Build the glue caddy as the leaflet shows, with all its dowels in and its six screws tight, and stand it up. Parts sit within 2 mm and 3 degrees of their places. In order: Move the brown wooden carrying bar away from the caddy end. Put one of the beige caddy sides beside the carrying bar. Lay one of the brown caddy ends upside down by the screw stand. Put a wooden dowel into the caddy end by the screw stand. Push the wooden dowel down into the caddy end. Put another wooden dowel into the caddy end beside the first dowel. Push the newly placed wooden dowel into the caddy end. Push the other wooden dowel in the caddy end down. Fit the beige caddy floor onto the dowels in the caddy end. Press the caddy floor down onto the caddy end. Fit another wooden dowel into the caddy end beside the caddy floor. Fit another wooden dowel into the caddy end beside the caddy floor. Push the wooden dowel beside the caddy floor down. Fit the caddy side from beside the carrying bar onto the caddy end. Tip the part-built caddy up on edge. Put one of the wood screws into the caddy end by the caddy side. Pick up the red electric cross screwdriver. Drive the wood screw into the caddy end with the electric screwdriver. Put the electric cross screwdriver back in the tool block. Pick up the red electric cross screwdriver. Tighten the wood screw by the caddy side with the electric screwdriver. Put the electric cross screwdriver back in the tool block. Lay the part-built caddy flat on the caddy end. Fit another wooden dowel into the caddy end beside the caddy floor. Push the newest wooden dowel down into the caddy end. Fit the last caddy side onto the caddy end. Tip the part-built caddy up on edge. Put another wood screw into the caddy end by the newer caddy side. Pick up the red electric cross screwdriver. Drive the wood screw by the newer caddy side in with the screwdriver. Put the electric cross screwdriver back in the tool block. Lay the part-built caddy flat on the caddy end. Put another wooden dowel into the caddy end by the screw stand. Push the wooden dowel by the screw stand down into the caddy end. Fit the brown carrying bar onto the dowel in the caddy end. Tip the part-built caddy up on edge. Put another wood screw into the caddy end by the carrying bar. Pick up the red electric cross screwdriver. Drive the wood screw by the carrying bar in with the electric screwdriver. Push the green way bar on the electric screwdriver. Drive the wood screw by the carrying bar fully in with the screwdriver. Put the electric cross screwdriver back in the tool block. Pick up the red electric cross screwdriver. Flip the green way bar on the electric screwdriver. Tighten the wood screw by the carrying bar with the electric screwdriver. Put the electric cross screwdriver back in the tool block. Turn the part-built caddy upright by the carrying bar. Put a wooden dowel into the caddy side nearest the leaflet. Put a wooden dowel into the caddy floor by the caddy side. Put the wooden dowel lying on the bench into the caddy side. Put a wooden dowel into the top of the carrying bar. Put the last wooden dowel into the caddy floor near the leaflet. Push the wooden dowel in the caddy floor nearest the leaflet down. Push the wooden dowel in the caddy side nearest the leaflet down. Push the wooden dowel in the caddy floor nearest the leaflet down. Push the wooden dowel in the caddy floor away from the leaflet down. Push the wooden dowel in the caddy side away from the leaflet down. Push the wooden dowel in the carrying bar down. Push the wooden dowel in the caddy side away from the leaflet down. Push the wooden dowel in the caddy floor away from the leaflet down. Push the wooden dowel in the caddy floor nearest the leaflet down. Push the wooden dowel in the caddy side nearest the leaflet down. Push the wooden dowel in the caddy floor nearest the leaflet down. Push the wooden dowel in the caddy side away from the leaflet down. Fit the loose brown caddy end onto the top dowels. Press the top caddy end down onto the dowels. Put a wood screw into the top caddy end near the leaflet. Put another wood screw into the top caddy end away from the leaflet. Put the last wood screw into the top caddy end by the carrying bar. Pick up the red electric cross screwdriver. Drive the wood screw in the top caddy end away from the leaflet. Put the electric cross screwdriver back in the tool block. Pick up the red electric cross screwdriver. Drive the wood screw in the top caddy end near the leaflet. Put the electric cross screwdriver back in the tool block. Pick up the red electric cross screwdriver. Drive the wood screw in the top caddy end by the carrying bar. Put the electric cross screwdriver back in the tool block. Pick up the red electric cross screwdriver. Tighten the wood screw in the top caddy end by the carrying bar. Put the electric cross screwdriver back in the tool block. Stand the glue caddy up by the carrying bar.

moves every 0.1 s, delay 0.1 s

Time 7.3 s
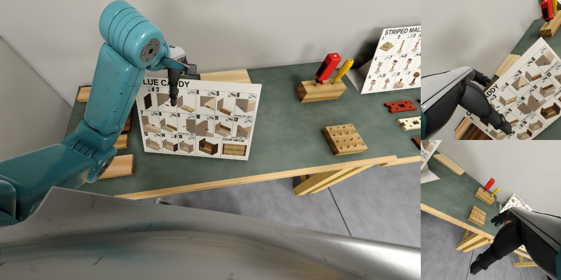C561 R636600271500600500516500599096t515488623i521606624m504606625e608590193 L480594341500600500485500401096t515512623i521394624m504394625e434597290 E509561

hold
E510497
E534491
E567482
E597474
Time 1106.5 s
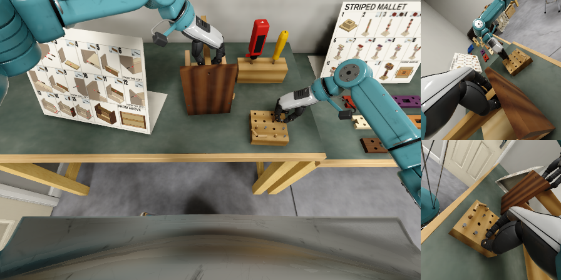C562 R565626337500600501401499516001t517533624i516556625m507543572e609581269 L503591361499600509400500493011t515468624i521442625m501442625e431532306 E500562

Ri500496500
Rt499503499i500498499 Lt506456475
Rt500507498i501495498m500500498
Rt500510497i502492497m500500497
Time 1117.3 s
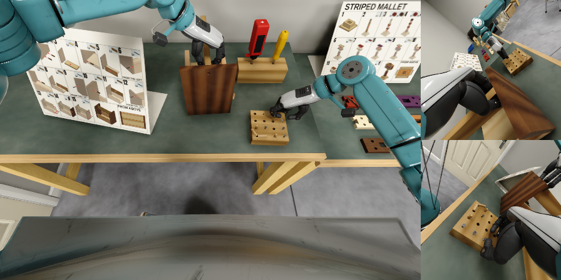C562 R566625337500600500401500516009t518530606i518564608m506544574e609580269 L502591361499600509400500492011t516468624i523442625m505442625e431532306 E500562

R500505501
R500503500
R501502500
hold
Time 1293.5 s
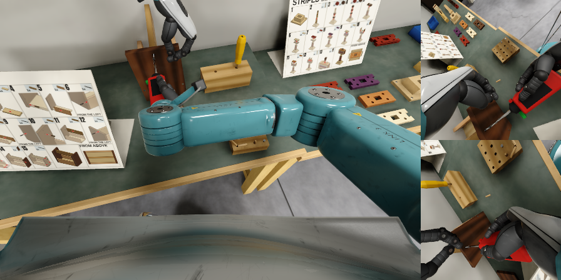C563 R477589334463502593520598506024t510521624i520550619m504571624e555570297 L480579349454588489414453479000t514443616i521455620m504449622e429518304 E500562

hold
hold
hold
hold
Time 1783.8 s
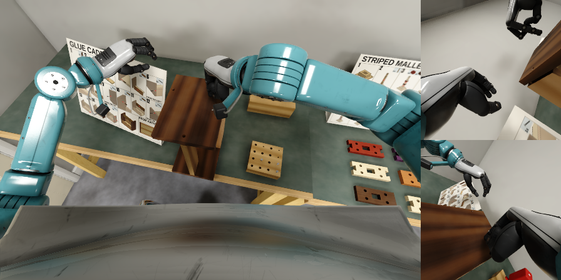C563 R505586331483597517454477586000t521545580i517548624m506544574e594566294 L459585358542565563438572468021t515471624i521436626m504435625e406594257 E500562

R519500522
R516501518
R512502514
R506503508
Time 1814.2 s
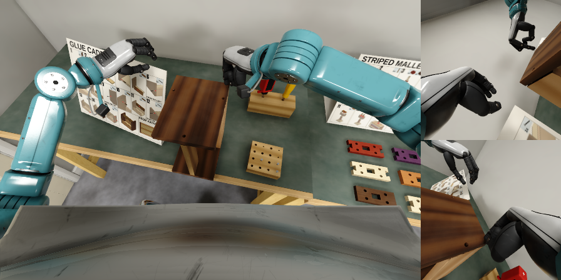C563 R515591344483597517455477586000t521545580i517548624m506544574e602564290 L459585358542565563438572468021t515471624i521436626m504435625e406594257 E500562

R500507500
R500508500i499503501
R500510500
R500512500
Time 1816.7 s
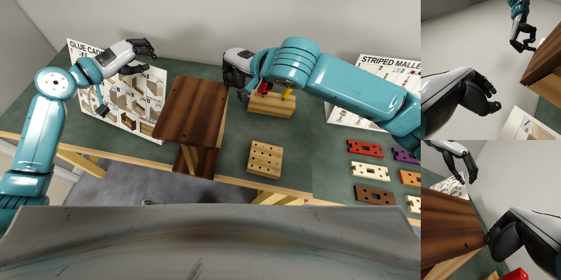C562 R510593344481596521456473585000t521545580i518545623m506544574e597567287 L454586357543565563438572468021t515471624i521436626m504435625e401595256 E500562

hold
Ri501492497
Ri501495498
Ri501493497
Ri502491496
R502519496e501501499
R502515497i502490495
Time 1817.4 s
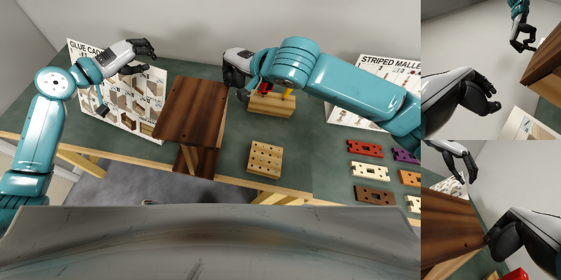C562 R510593344481596520456473586000t521545580i518544623m506544574e597566288 L454586357543565563438572468021t515471624i521436626m504435625e401595256 E500562

R502512497
R501509497i502489495
R501506497i502490495
R501502498
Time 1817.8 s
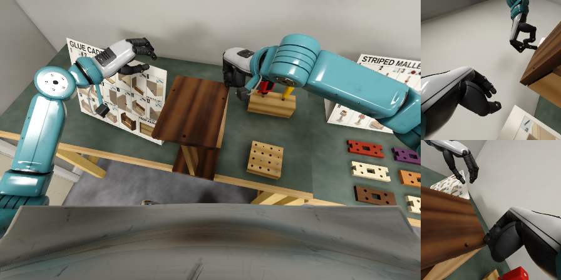C563 R515592345483597518455476586000t521544580i519539621m506544574e602564290 L459585358542565563438572468021t515471624i521436626m504435625e407594257 E500562

R501499499
R500495500
R499490501i499506503
R496488501i498510505
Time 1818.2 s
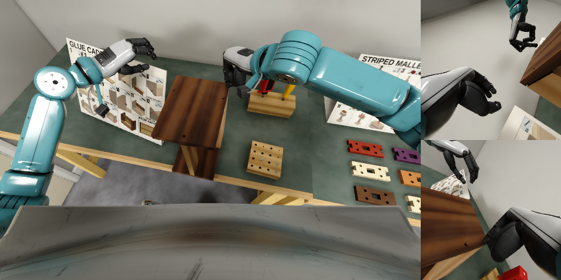C564 R515590344483597517455477586000t521544580i519537620m506544574e602563291 L459585358542565563438572468021t515471624i521436626m504435625e406594257 E500562

R487490502i498510505
R478494504i499506503
R472497505
R472500505
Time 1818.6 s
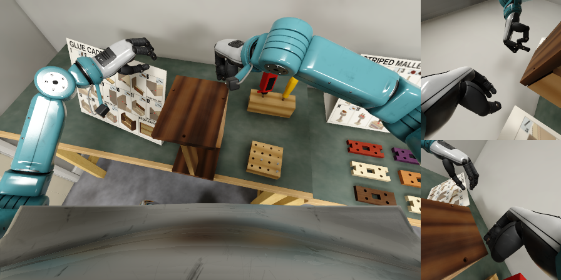C563 R508587346483597517455477586000t521544580i517547624m506544574e597563294 L459585358542565563438572468021t515471624i521436626m504435625e406594257 E500562

R472501506
R473502507
R473502507
R472501506e475497509
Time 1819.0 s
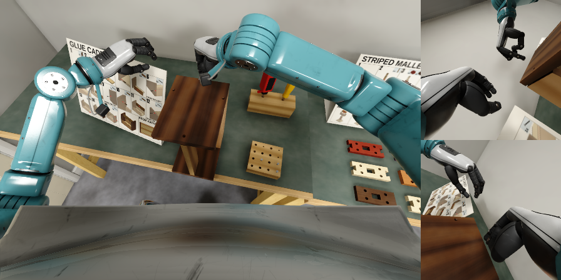C563 R495587349484597517454477586000t521545580i517547624m506544574e582564300 L459585358542565563438572467021t515471624i521436626m504435625e406594257 E500562

R472501506
R473501507
R478501506
R483502503
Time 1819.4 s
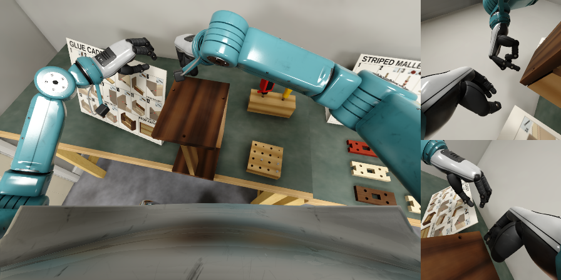C564 R484587351484597517455477586000t521545580i517547624m506544574e572562303 L459585358542565563438572467021t515471624i521436626m504435625e406594257 E500562

R490503501
R495504500
hold
hold
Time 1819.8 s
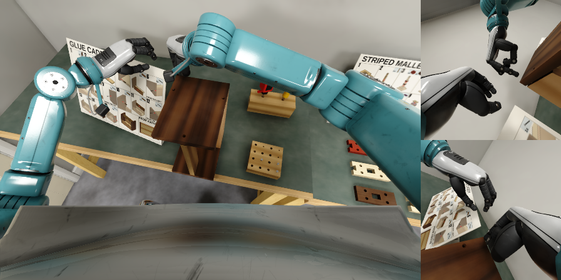C563 R481589352484597517455477586000t521545580i517547624m506544574e569563303 L459585358542565563438572468021t515471624i521436626m504435625e406594257 E500562

hold
R500500500
R501499500
R506495499
R514490497500499500500
R525488492500497499500
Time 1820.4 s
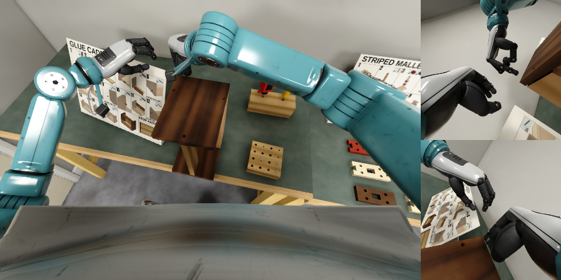C564 R483586351483597517454477586000t521545580i517548624m506544574e572562303 L459585358542565563438572468021t515471624i521436626m504435625e407594257 E500562

R534490488499495498500
R537495485498492497500e540492493
R538500484497489496500
R538502484497487496500
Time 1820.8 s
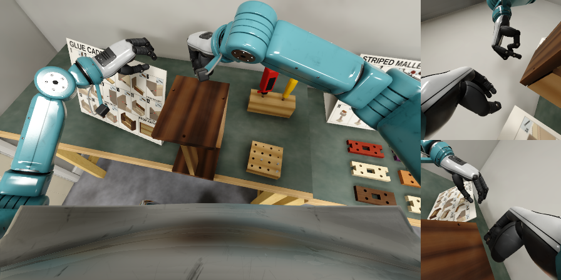C564 R499584345486598514444480580000t521545580i517548624m506544574e588560300 L459585358542565563438572468021t515471624i521436626m504435625e406594257 E500562

R538502485497487496500
R539501485498487496500
R540501485498487496500
R539502484497487496500
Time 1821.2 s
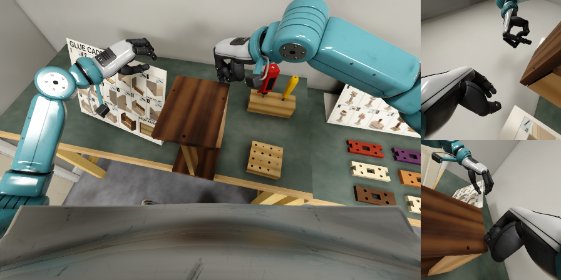C564 R516585338489599509429486569000t521545580i517548624m506544574e605556292 L459585358542565563438572468021t515471624i521436626m504435625e407594257 E500562

R538503484497487496500
R535507484497488496500
R531512483497489496500
R527519482498491497500
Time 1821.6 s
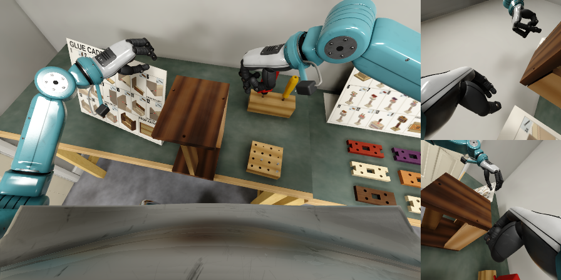C563 R531587331494600504417492555000t521545580i517548624m506544574e617553283 L459585358542565563438572468021t515471624i521436626m504435625e406594257 E500562

R524527482498492497500
R523530482498493498500
R523531484499494498500
R523531484499494498500
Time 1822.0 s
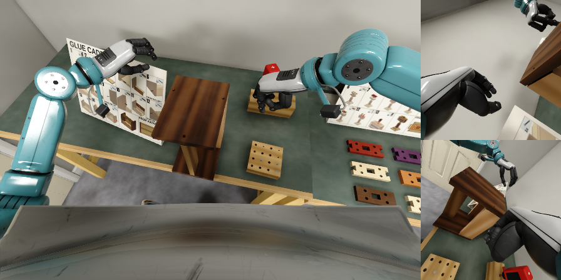C563 R540598324496600502412496547000t521545580i517548624m506544574e623554275 L459585358542565563438572468021t515471624i521436626m504435625e407594257 E500562

R522532484499493497500
R519533485498494497500
R515534487499495498500
R509537490499497499500e502505492
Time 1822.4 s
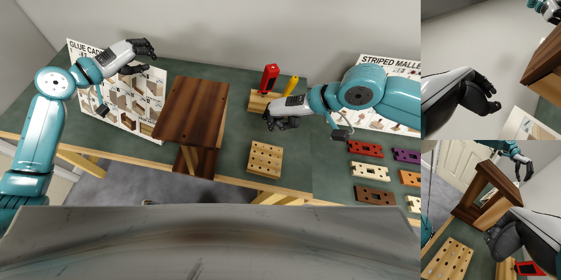C563 R549612318500600500408500539000t521545580i517548624m506544574e627555267 L459585358542565563438572468021t515471624i521436626m504435625e406594257 E500562

R504540492
R501541495
R500541496
R499534498
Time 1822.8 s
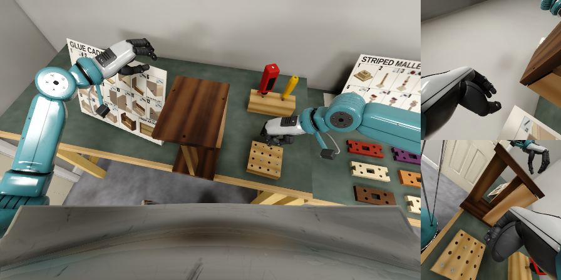C562 R546631313500600499407500538000t521545580i517548624m506544574e621560262 L454587357543565563438572468021t515471624i521436626m504435625e401595256 E500562

R499527499
R499519499
R500512498
R500506499
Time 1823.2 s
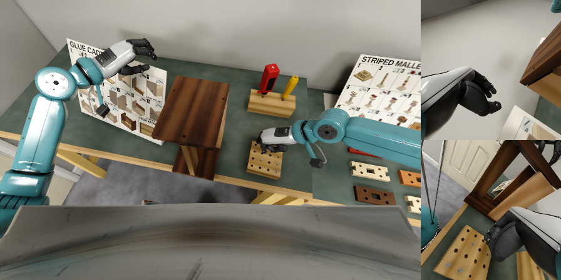C564 R550640314500600499407500537000t521545580i517548624m506544574e624565265 L459585358542565563438572468021t515471624i521436626m504435625e407594257 E500562

hold
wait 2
Rt499500502i499503501
Rt499498518i498517504
Rt496481539i497538504
